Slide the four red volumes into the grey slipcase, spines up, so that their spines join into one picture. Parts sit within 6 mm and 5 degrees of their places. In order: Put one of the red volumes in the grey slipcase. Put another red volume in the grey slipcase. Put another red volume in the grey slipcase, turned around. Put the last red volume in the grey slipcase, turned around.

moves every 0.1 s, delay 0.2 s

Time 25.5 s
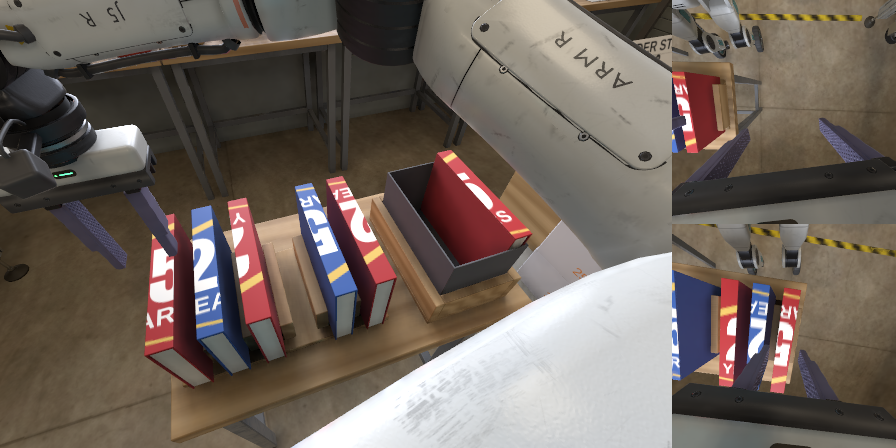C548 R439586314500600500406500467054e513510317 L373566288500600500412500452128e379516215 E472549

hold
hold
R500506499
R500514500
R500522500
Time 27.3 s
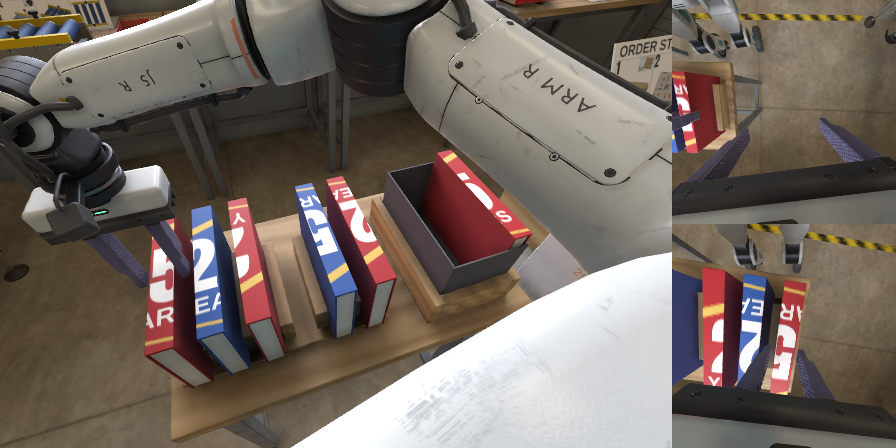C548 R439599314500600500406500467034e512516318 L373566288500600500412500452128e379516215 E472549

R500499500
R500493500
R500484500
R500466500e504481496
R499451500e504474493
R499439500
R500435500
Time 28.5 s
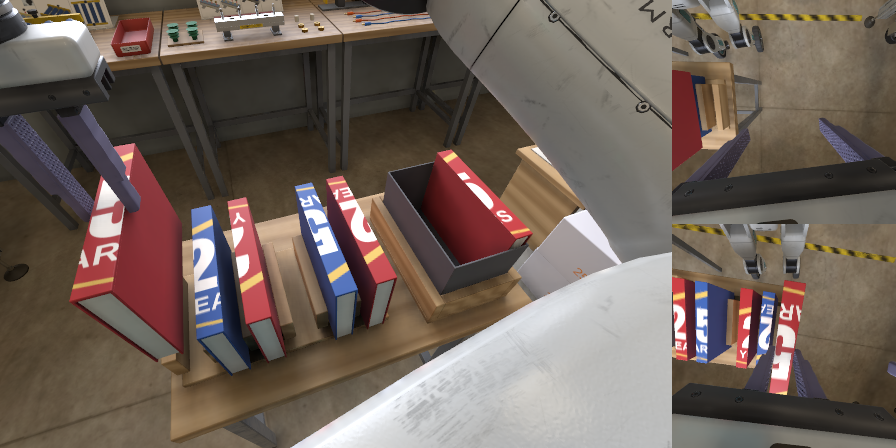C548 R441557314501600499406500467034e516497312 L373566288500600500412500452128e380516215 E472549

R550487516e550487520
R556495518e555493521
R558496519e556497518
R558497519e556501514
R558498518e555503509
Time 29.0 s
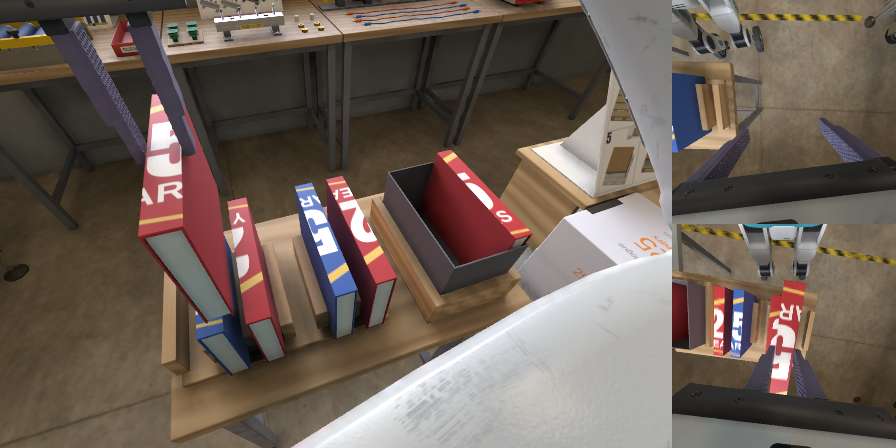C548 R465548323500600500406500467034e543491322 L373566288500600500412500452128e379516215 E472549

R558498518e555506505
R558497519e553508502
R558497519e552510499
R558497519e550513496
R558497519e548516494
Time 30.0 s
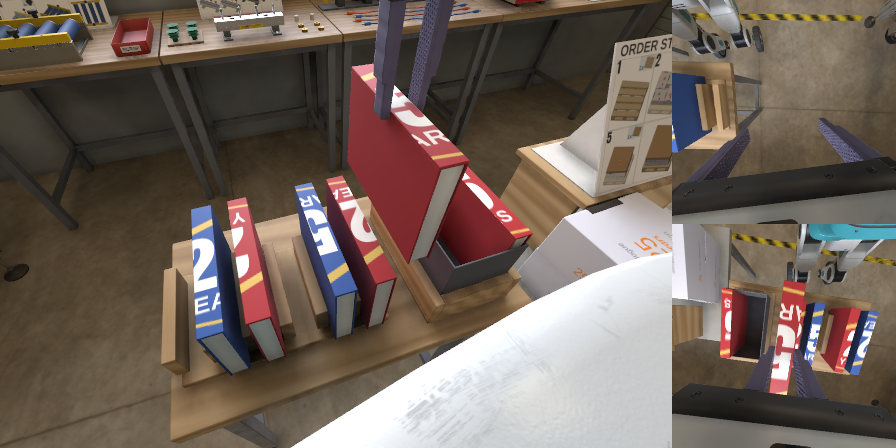C548 R528548344500600500406500467034e598505320 L373566288500600500412500452128e379516215 E472549

R554507519503500500500e533524482
R547512516503500500500e526522484
R532514511
R517514506501500500500
R506510503
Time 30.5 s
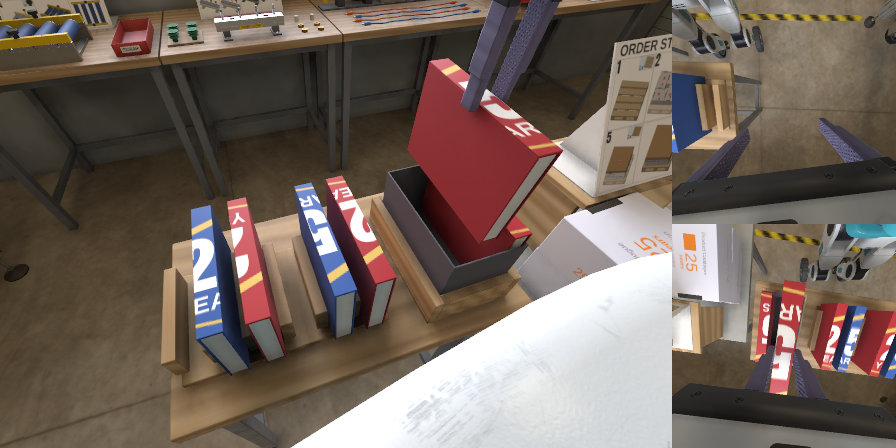C548 R557553354498600505406500467034e614518311 L373566288500600500412500452128e379516215 E472549

R501503501
R499499500
hold
hold
hold
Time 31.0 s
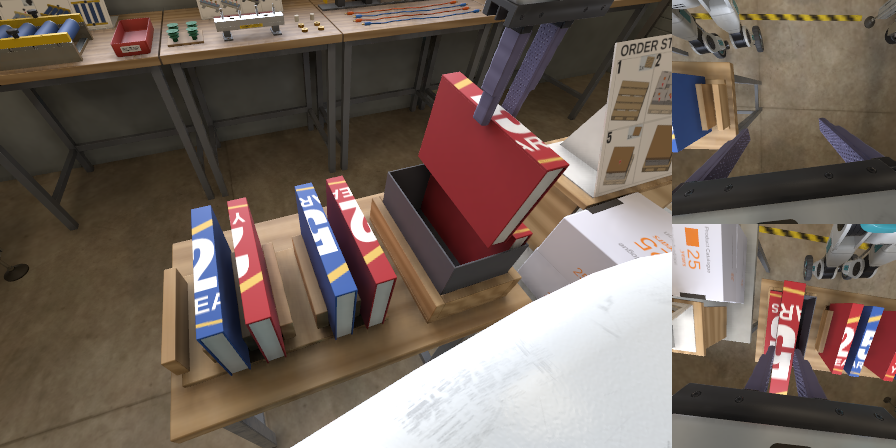C548 R560558356498600505406500467034e616520311 L373566288500600500412500452128e379516215 E472549

R500496499
hold
R500495498
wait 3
R500499499
R500502499
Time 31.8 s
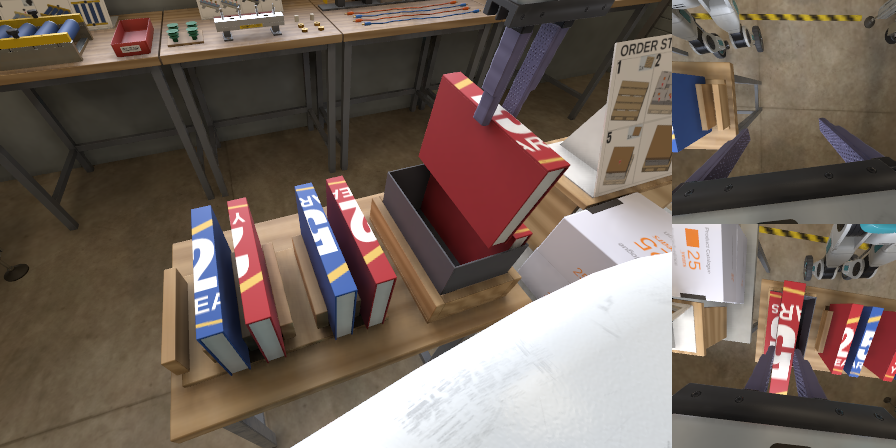C548 R560557355498600505406500467034e616520310 L373566288500600500412500452128e379516215 E472549

R501504497
R502504496
R502505495
R502506495
R501507497
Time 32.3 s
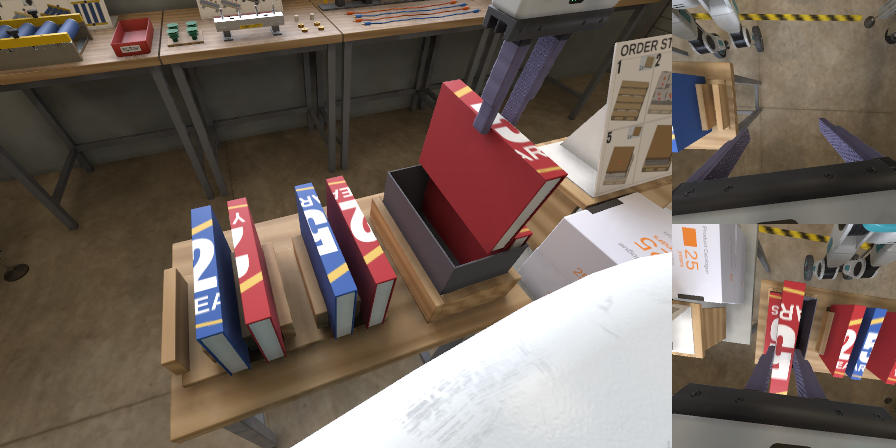C548 R560561354498600505406500467034e618522309 L373566288500600500412500452128e379516215 E472549

R501509499499500500500
R501514502497500499500
R500521505496500498500
R500527506495500498500
R500531505496500499500
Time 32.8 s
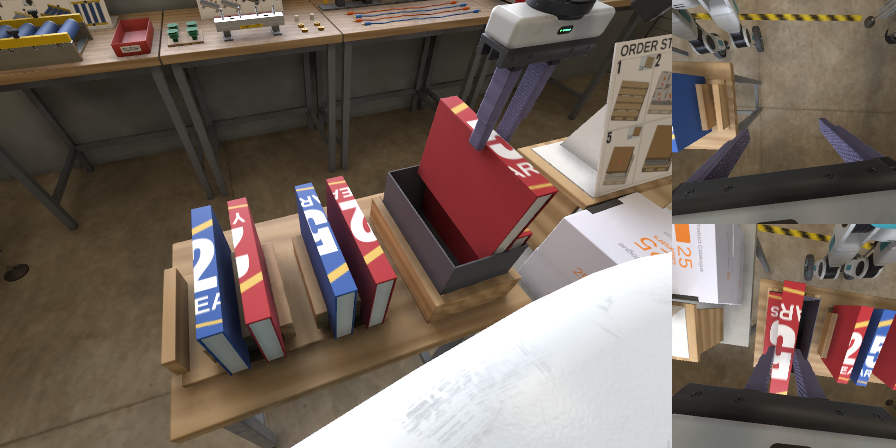C548 R561570355499600503406500467034e618525309 L373566288500600500412500452128e379516215 E472549

R501533503
R501533500
R500527499
R500521499499500499500
R500514500
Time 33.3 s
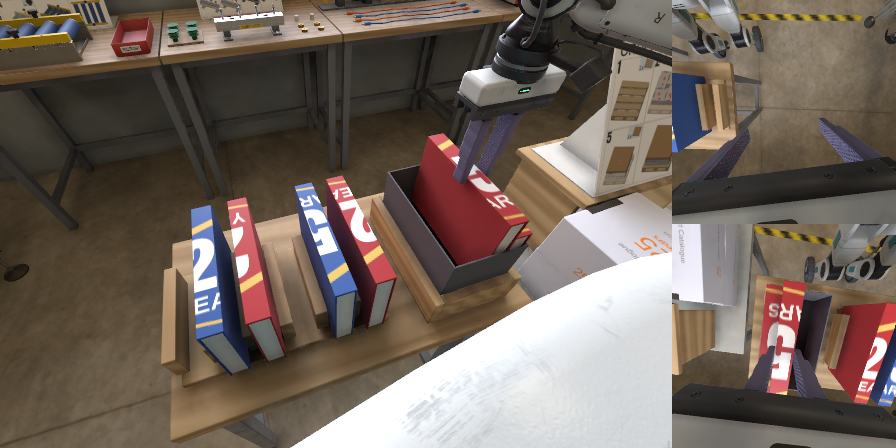C548 R561589356500600500406499467034e619528309 L373566288500600500412500452128e379516215 E472549

R500508500
hold
R501498499
hold
hold
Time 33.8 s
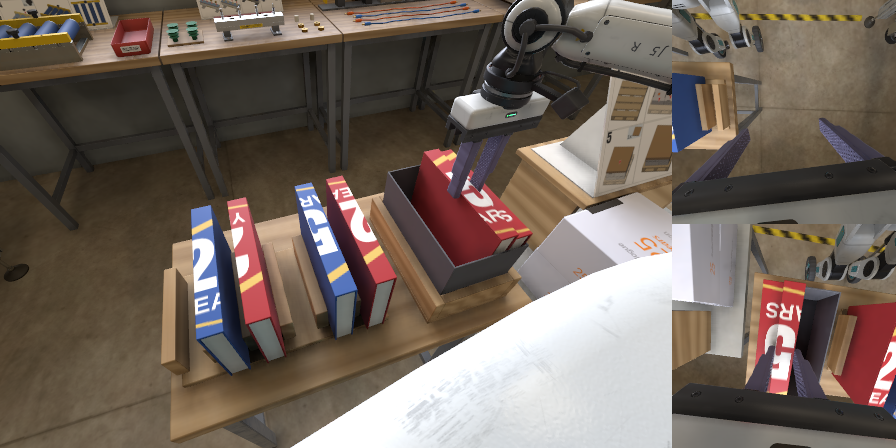C548 R561595356500600499406500467034e619529309 L373566288500600500412500452128e379516215 E472549

R501499500500500500520
hold
hold
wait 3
R500500499
R499493499
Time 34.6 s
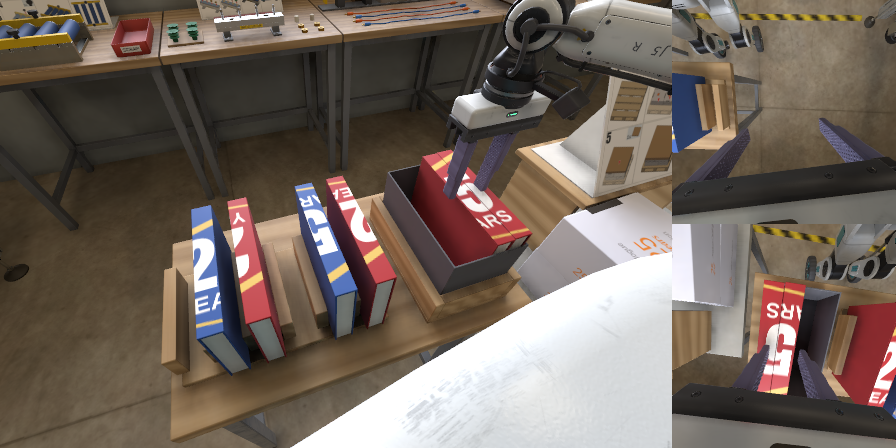C548 R561594357500600499406500467054e619529309 L373566288500600500412500452128e379516215 E472549

R497485499e498493501
R487476496
R475471491
R459477486
R447487482
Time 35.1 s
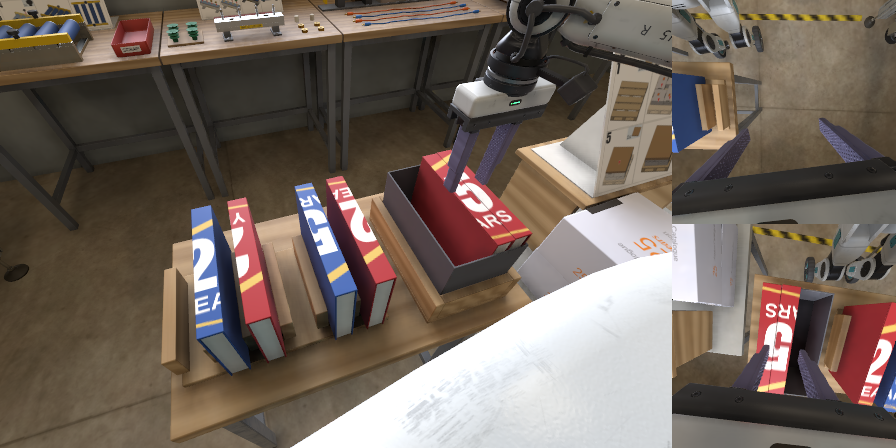C548 R557587355500600499406500467054e616525312 L373566288500600500412500452128e379516215 E472549

R441495480500500500500e466478525
R440499479e462478524
R442501480e459481522
R446503481500500501500
R458505486
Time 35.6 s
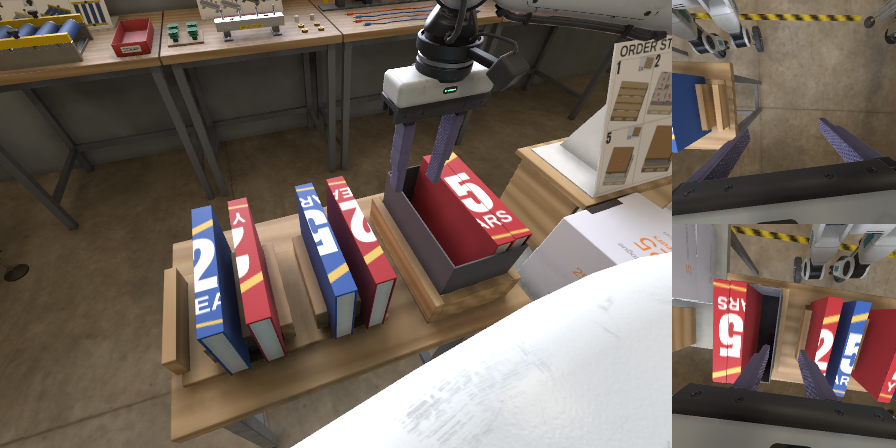C548 R528581345501600499406501467054e597514324 L373566288500600500412500452128e379516215 E472549

R472508490
R486508495
R496506499
hold
hold
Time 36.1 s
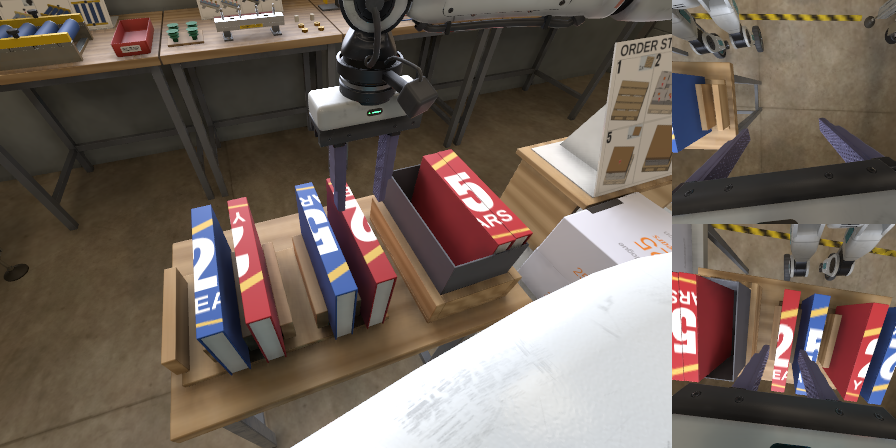C548 R512584339501600500406500467054e586512329 L373566288500600500412500452128e379516215 E472549

hold
hold
hold
R500501501
hold
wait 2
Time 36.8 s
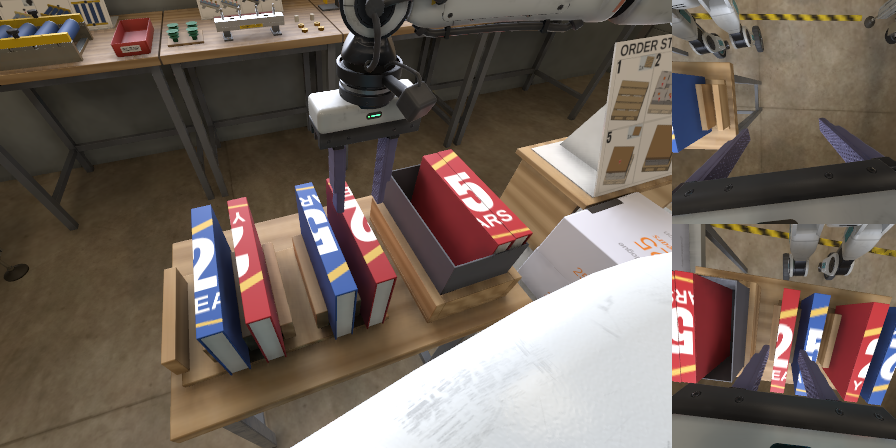C548 R512585339500600500406500467054e586512329 L373566288500600500412500452128e379516215 E472549

R500506500
R500514501
R500522501
R500526500
R500522500e498504502
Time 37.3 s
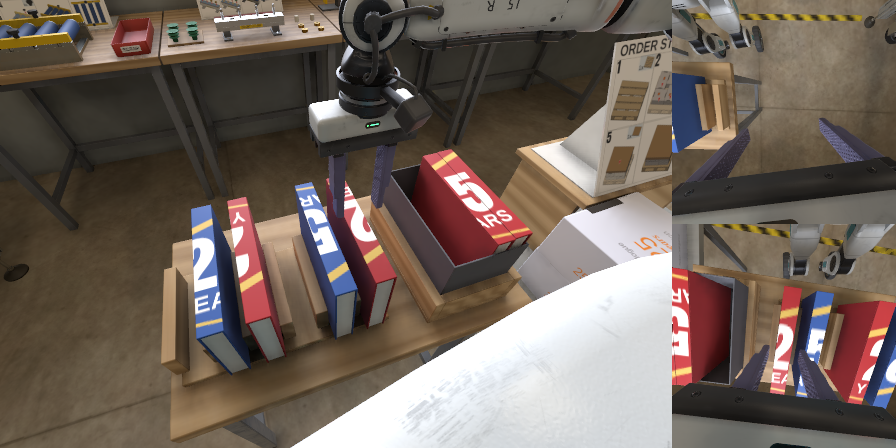C548 R512591340500600499406500467054e586514330 L373566288500600500412500452128e379516215 E472549

R500516500e499502501
R500508500
hold
hold
R500500500500500500460
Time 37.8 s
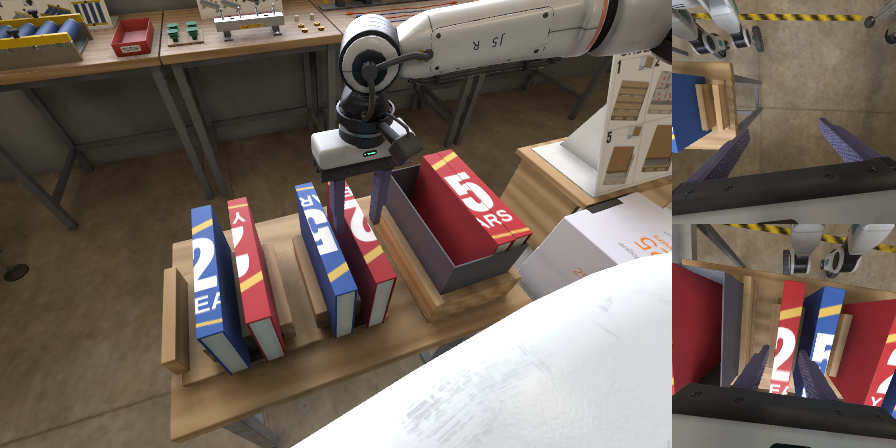C548 R512598340500600500406500467054e585516331 L373566288500600500412500452128e379516215 E472549

R500500500500500500460
R500500500500500500460
hold
R500500500500500500461
hold
R500499500
R500493500
R500483500
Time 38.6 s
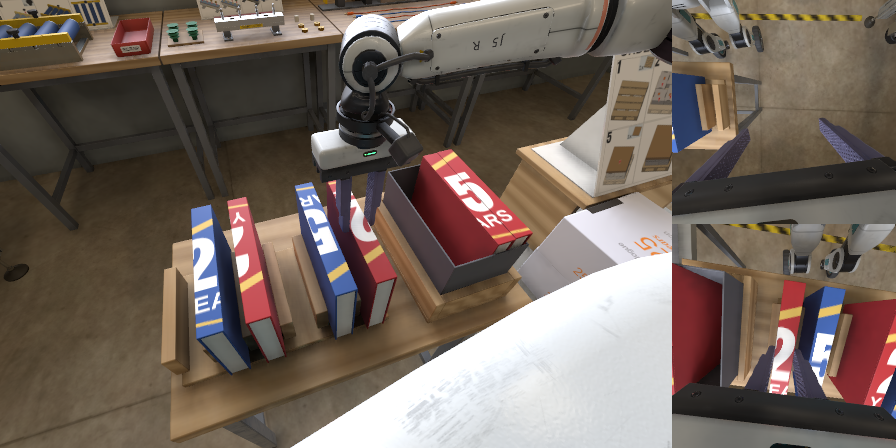C548 R512598339500600500406500467034e585516331 L373566288500600500412500452128e379516215 E472549

R499464500
R499447500
R499438500
R501436501e501476491
R506440502e504478490
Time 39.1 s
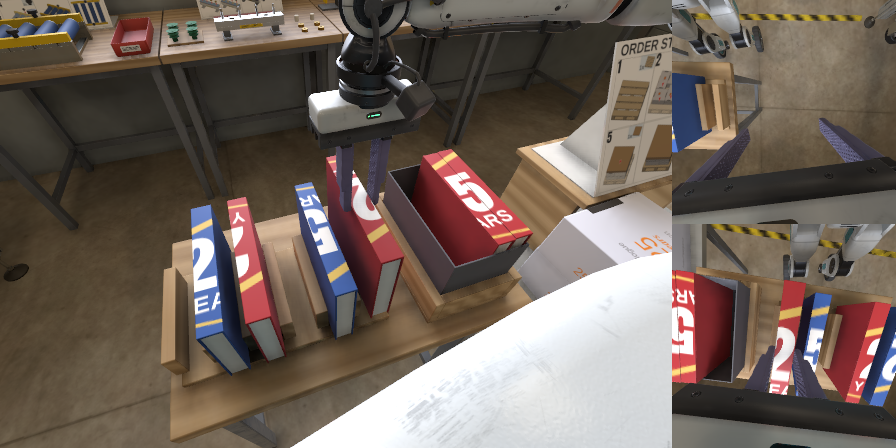C548 R512578339501600499406500467034e586510328 L373566288500600500412500452128e379516215 E472549

R511447504501503501500e507483490
R514462504501516500500e509488491
R513475504501531500500e509491492
R512484504501539500500e508493492
R511487503500542500500e508494493
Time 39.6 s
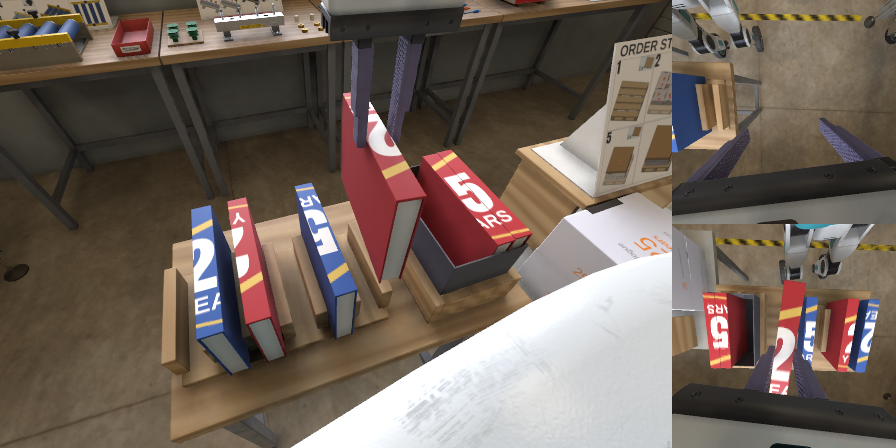C548 R518556341500600500400500491034e589502324 L373566288500600500412500452128e379516215 E472549

R512488503500543500500e508495493
R512489504500543500500e509495493
R513492504500543500500e510496492
R513493504500543500500e510497492
R514494504501543500500e510498493
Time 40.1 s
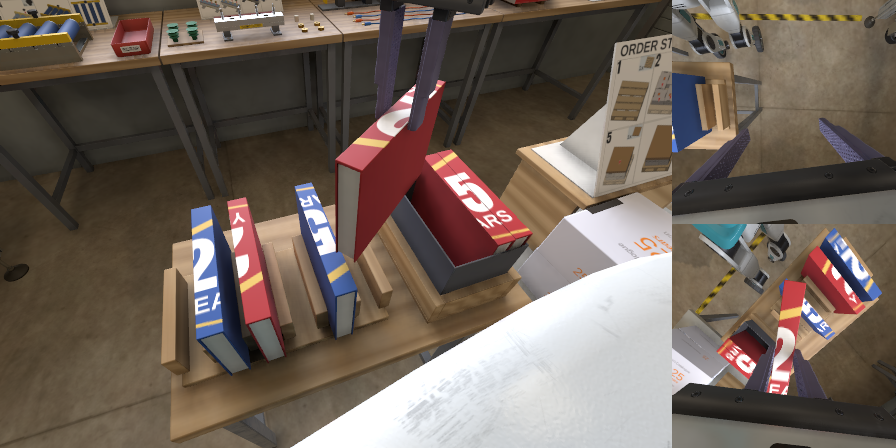C548 R524551344500600500426500568034e594499320 L373566288500600500412500452128e379516215 E472549

R514494504501544500500e510498493
R514495503500544500500e510499493
R514496503499543501500e509500493
R514497504500543500500e509500493
R514497504501544500500e509500493
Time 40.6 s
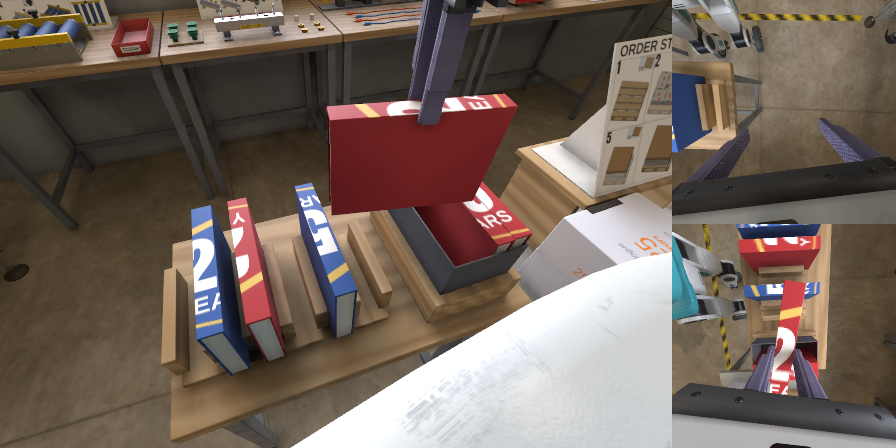C548 R532550346499600500502500600034e599499316 L373566288500600500412500452128e379516215 E472549

R514497504501544500500e509500493
R513497504500543500500e508500494
R514498504500542501500e509501494
R515499504501540501500e511507495
R519502506502532501500e515516496
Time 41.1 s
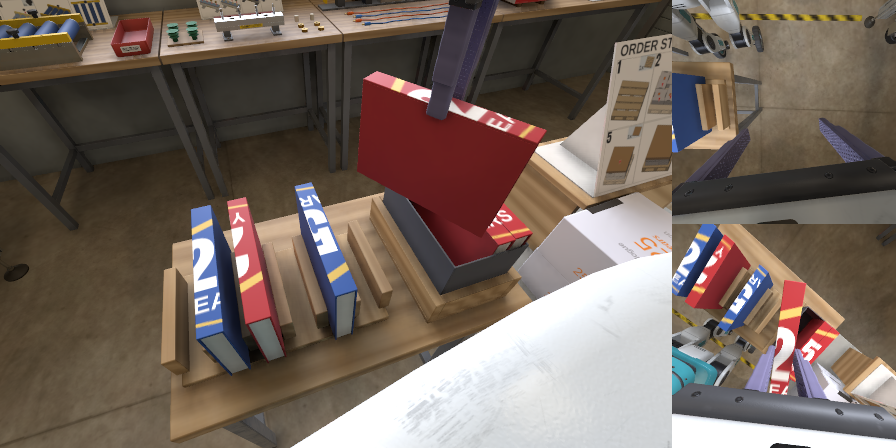C548 R540550349499600501576500565034e604500313 L373566288500600500412500452128e379516215 E472549

R524505508503522501500e517519495
R522510507502512501500e517518493
R516512505502504501500e514516494
R508509503e509510496
R503504500e503504499
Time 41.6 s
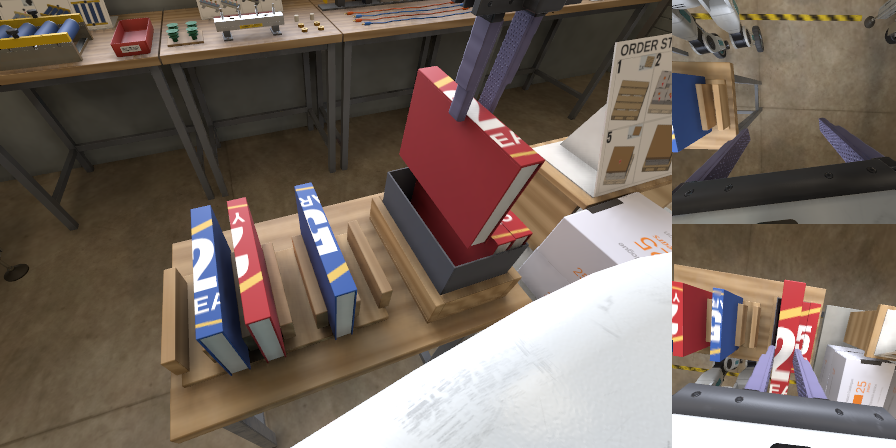C548 R551556353498600506594500533034e613510310 L373566288500600500412500452128e379516215 E472549

R500499499e501500499
hold
hold
hold
R499497499501501500500
hold
